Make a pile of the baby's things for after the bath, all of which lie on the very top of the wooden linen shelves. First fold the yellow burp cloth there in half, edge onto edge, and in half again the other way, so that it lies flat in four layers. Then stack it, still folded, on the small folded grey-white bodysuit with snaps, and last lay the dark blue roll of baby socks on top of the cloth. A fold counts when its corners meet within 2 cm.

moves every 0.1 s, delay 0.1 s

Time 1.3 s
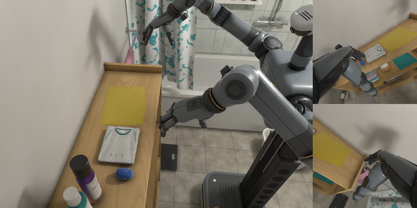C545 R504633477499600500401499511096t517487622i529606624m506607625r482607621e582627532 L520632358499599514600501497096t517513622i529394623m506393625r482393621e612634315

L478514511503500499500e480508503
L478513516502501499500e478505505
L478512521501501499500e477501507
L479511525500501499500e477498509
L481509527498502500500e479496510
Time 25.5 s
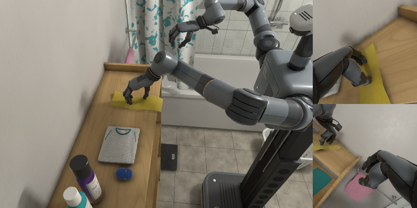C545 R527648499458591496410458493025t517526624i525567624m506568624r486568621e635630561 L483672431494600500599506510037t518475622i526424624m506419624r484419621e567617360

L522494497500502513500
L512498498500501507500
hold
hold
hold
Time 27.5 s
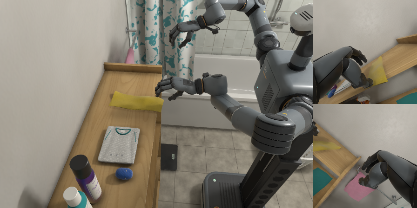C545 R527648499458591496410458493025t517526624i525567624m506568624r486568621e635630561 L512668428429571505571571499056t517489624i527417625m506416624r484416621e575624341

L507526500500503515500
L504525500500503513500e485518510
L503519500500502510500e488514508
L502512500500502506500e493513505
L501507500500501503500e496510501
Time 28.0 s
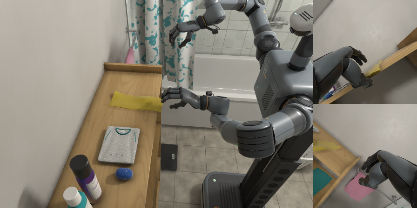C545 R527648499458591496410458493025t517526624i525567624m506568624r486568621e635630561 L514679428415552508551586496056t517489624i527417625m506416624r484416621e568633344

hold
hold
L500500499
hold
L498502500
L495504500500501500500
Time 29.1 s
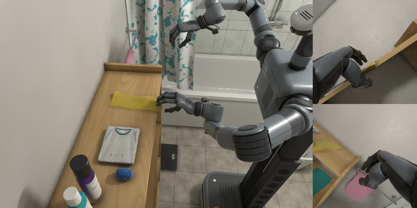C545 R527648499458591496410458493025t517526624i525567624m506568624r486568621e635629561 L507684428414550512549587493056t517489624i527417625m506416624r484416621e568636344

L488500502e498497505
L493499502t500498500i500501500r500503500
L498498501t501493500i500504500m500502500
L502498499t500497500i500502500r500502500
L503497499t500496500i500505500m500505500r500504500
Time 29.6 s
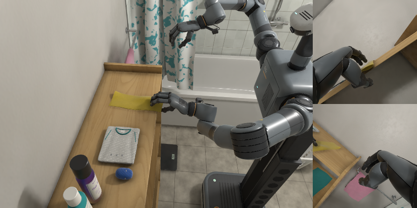C545 R527648499458591496410458493025t517526624i525567624m506568624r486568621e635630561 L503684428414550513549587493051t517486624i527419625m506417624r484419621e567635345

L502497499t500496500i500505500m500505500r500505500
L502497500m500505500r500505500
L502498500t500496500i500505500m500505500r500506500
L502498499t500497500i500505500m500505500r501506500
L502498499t500497500i500505500m500505500r501506499
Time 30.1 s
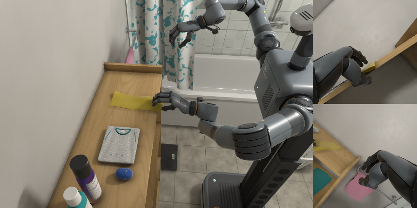C545 R527648499458591496410458493025t517526624i525567624m506568624r486568621e635630561 L504682428414550513549587493040t517481624i526426625m506424624r485425621e568635344

L502497500t500496500i500505500m500505500r500506499
L502497500t500492500i500505500m500505500r501506500
L502498499t500496500i500505500m500505500
L502498499t500492500i500505500m500505500r500504500
L502498500t500496500i500505500m500505500r500505500
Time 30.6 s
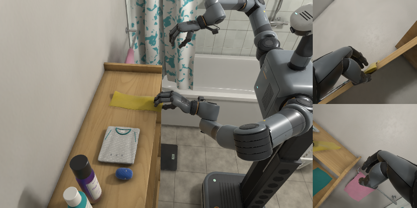C545 R527648499458591496410458493025t517526624i525567624m506568624r486568621e635630561 L505681428414550513549587493025t517474624i525433625m506432625r486434621e569634343

L502498500t500491500i500505500m500505500r500505500
L502497500t500496500i500505500m500505500r500505500
L502498500t500496500i500505500m500505500r500504500e502505495
Li500501500m500501500r500505500e503518488
Lt500492498i500504499m500502499r500505500e504528485
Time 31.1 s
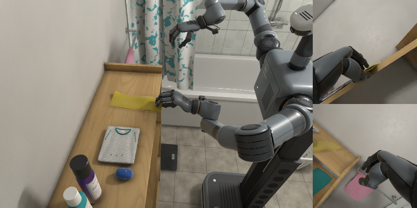C545 R527648499458591496410458493025t517526624i525567624m506568624r486568621e635630561 L506680428414550513550587492010t517467624i525441625m506440625r486441621e570637341

Lt500498500i500502500m500501500r500502500e505531485
L500499499t500493498i500505499m500503500r500503500e506532487
L500499499t500502501i500499501m500501501r500497500e507532489
L500500499i500499500m500501500e507531490
Li500498500e508532492
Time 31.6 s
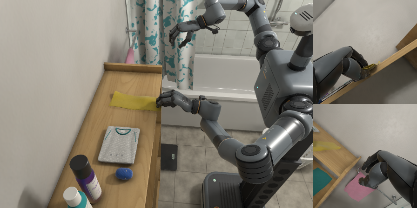C545 R527648499458591496410458493025t517526624i525567624m506568624r486568621e635630561 L506680428415550513550586492003t517462623i524443625m506441625r487444621e573654334

L500499500501499500500i500499500e508532493
L500500499e509534495
Le510534497
L500500499e512536498
Le513536500
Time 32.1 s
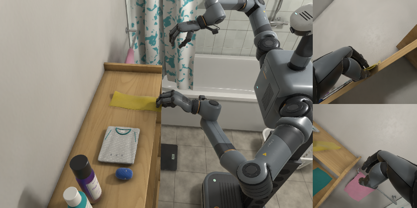C545 R527648499458591496410458493025t517526624i525567624m506568624r486568621e635630561 L506680428415551513550586493006t517464624i525441625m506442624r486441621e578673332

L500500499e514537504
Le516539506
L500500499e517540509
Le518540512
L499500499500499500500e520540516
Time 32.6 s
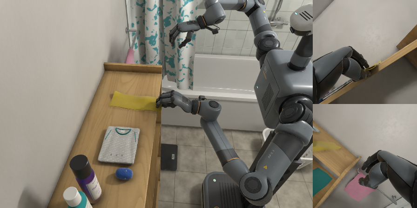C545 R527648499458591496410458493025t517526624i525567624m506568624r486568621e635630561 L506680428415550513550586492006t517464624i525441625m506442624r486441621e587694335

Le521539519
L500501499e523539522
Le524537525
Le525534529
L500500499e526532533
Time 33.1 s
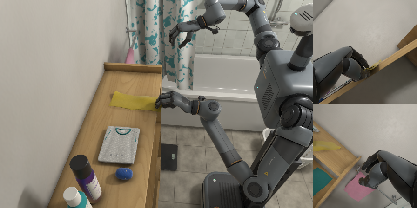C545 R527648499458591496410458493025t517526624i525567624m506568624r486568621e635630561 L506680428415550513550586492006t517464624i525441625m506442624r486441621e600714348

L500501499500499500500e526529537
Le526525539
L500500500t500496500i500503500m500503500r500503500e525520538
L501499499t500494500i500505500m500505500r500506500e515511524
L502498499i499506500e505503508
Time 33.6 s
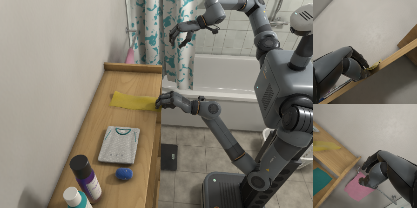C545 R527648499458591496410458493025t517526624i525567624m506568624r486568621e635630561 L506680428414550513550587493003t517463624i524443625m506443625r486443621e612726366

L501498499500500500500t500494500i499506500m500505500r501506500e500500501
L500498499t500492499i499507499m500506499r501506500
L500495500t500496499i499508498m500507499
L501493501t500493498i500506498m500503499r500504499
L503490500500500499500t502484496i499509497m500504498
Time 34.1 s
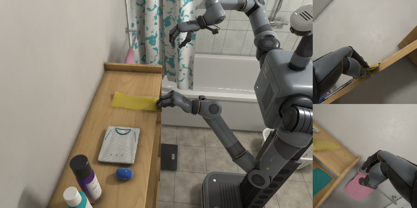C545 R527648499458591496410458493025t517526624i525567624m506568624r486568621e635630561 L506678427414550513549587493000t516463625i524447626m506448626r487451622e611726367

L505487499499500497500t503476492i499512495m500505496
L510482497499500494500t504471489i499515494m500507496
L515479495499500492500m500508496
L517477496499500491500
L517476497499500491500t504472490e474491509
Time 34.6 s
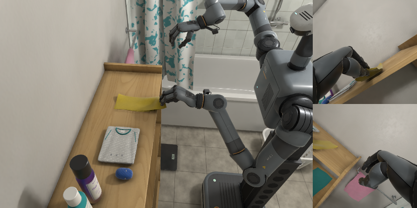C545 R527648499458591496410458493025t517526624i525567624m506568624r486568621e635630561 L511669426419558512557581491000t515462625i524448625m506448625r487452621e603723368

L516474498499500491500e470489512
L515474498499500490500e468486517
L514476499499500491500
L513477499498500492500
L510483500499500494500
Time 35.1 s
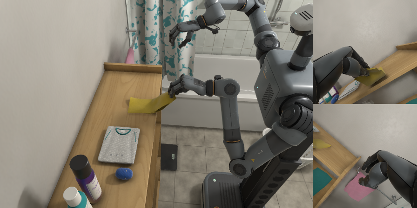C545 R527648499458591496410458493025t517526624i525567624m506568624r486568621e635630561 L520656425430571511570571490000t515461625i524448625m506447626r487452621e587716377

L507489500499500496500
hold
L501498499500500499500
hold
L500500500
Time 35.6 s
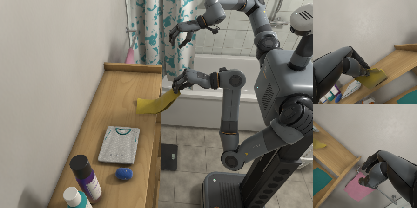C545 R527648499458591496410458493025t517526624i525567624m506568624r486568621e635630561 L523652425434574510574567489000t515461625i524448625m506447626r487452621e583713380

hold
hold
hold
hold
hold
hold
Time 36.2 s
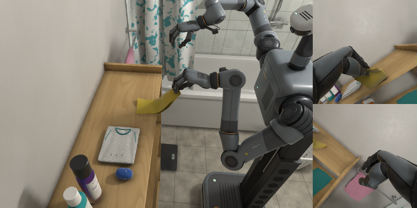C545 R527648499458591496410458493025t517526624i525567624m506568624r486568621e635630561 L523652425434574510574567489000t515461625i524448625m506447626r487452621e583713380

hold
hold
hold
hold
hold
hold
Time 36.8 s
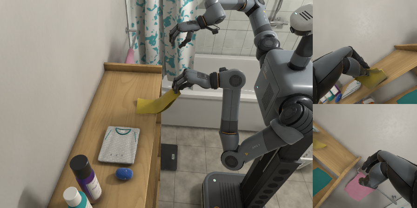C545 R527648499458591496410458493025t517526624i525567624m506568624r486568621e635630561 L523652425434574510574567489000t515461625i524448625m506447626r487452621e583713380

hold
hold
hold
hold
hold
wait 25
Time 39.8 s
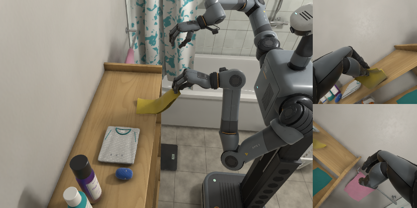C545 R527648499458591496410458493025t517526624i525567624m506568624r486568621e635630561 L523652425434574510574567489000t515461625i524448625m506447626r487452621e583713380

hold
hold
hold
hold
hold
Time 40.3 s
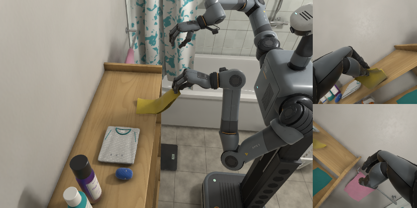C545 R527648499458591496410458493025t517526624i525567624m506568624r486568621e635630561 L523652425434574510574567489000t515461625i524448625m506447626r487452621e583713380

hold
hold
hold
hold
hold
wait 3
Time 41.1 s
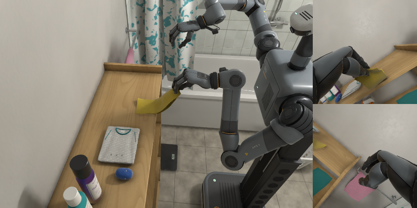C545 R527648499458591496410458493025t517526624i525567624m506568624r486568621e635630561 L523652425434574510574567489000t515461625i524448625m506447626r487452621e583713380

hold
hold
hold
hold
hold
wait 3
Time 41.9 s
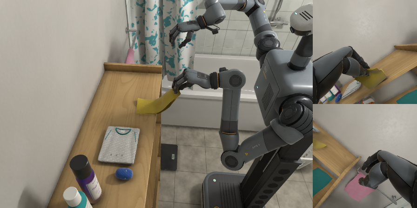C545 R527648499458591496410458493025t517526624i525567624m506568624r486568621e635630561 L523652425434574510574567489000t515461625i524448625m506447626r487452621e583713380

hold
hold
hold
hold
hold
hold
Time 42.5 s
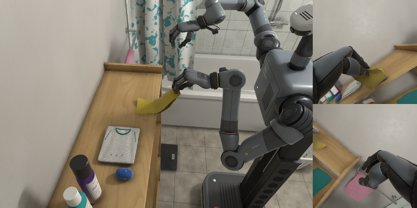C545 R527648499458591496410458493025t517526624i525567624m506568624r486568621e635630561 L523652425434574510574567489000t515461625i524448625m506447626r487452621e583713380

hold
hold
hold
hold
hold
hold
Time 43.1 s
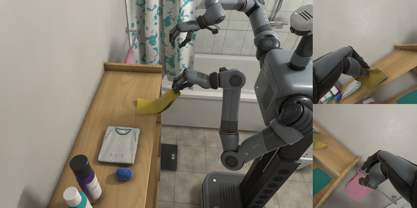C545 R527648499458591496410458493025t517526624i525567624m506568624r486568621e635630561 L523652425434574510574567489000t515461625i524448625m506447626r487452621e583713380

L497501499500499498500
L493502499500499496500
L488505499499499493500e489491497
L482508498498498490500e484486493
L477510496498497487500e483485499
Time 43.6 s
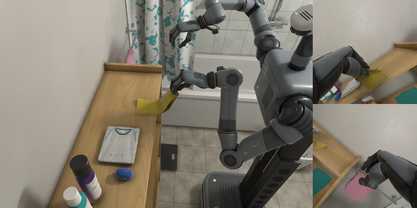C545 R527648499458591496410458493025t517526624i525567624m506568624r486568621e635630561 L519654425440580508579560489000t515461625i524448625m506447626r487452621e579710379

L474512497499497485500
L473514499499498486500
L475515501499498489500
L477515501499499492500
L479516501499499494500
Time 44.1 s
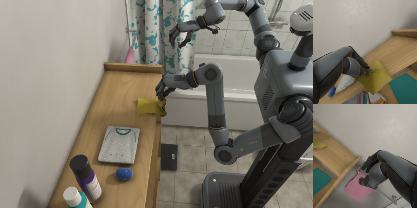C545 R527648499458591496410458493025t517526624i525567624m506568624r486568621e635630561 L505662423461592504592539492000t515461625i524448625m506447626r487452621e573704383

L482515501499500496500
L486514501
L488513501500500500500
L489513501
L490511501
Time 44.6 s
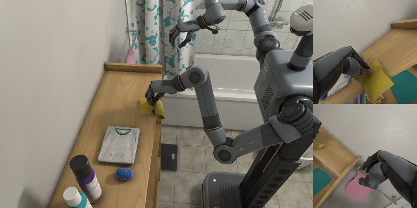C545 R527648499458591496410458493025t517526624i525567624m506568624r486568621e635630561 L497670424466594503594534492000t515461625i524448625m506447626r487452621e574705382

L491509501500500500500
L492506500
L493504500
L496502500
L498501500
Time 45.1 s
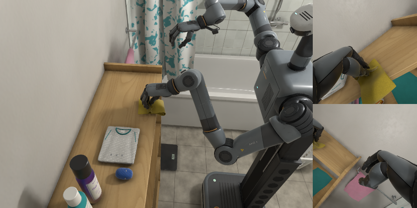C545 R527648499458591496410458493025t517526624i525567624m506568624r486568621e635630561 L492674424466594503594534492000t515461625i524448625m506447626r487452621e574705382

hold
hold
L498501501
L497501502
L497500503
L497500502
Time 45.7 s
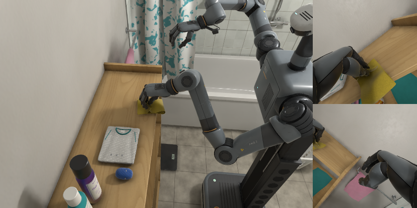C545 R527648499458591496410458493025t517526624i525567624m506568624r486568621e635630561 L491674425466594503594534492000t515461625i524448625m506447626r487452621e574705382

L497500501500500501500t504480493i499510496m500505497r500498500
L497499500500500502500t503488496i500506498m500504498r500497500
L497499500500500502500t502501498i500495500m500497499r499493500
L496499500500500503500t502496498i500498500m500502498r500497500
L495499500500500504500t503500498i501493499m500496499r499493500
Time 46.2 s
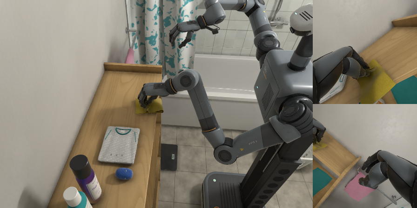C545 R527648499458591496410458493025t517526624i525567624m506568624r486568621e635630561 L489673425464593503593537492000t515463625i524448625m506446625r487448621e574705382

L495498500501500504500t503497499i501493500m500500499r500498500
L494498500501500505500t503503498i501489497m500493500r499493500
L492498499500500507500t501502499i501494498m500498500r500498500
L490498499500500508500t499507500i501494499m500493500r499493500
L489498500501500509500i500498501
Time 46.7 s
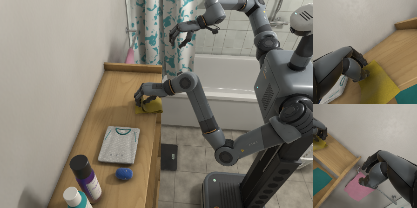C545 R527648499458591496410458493025t517526624i525567624m506568624r486568621e635630561 L485672425454589503589546492008t518464623i525438623m506442624r486442621e575706380

L487498500501500509500t499510501i501494501m500490500r499490500
L486498499501500509500t500505501i500498501m500496501r500496500
L484498499500500510500t500509500i501493500m500492500r499492500
L484497499500500510500t500503500i500498500m500498500r500498500
L484497499501500509500t500507500i501493500m500493500r499493500
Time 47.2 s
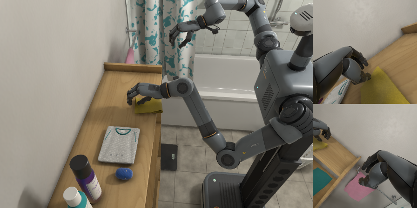C545 R527648499458591496410458493025t517526624i525567624m506568624r486568621e635630561 L477671425440580504579560493027t517475624i525431624m506432624r485431621e577708378

L486496499501500509500t500507500i501494500m500493500r499493500
L489493499501500509500m500494500
L492491500501500508500r500497500
L497486500501500506500
L503483499500500505500
